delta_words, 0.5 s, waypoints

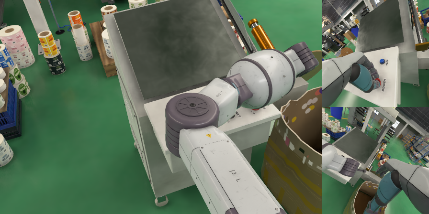R 496 475 763, 0 100 0, -31 0 95, 119, tips 21 -14 152, 30 130 154, 6 130 155. L 260 783 872, -1 100 0, 81 1 -59, 5, tips 22 -44 154, 30 -71 155, 6 -69 155. Camera 1581, -7 66 74, 99 11 0

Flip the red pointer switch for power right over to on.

R right 0 L right 3 down 1 near 3 cw 54 close 5t502474491i500515494m501509496
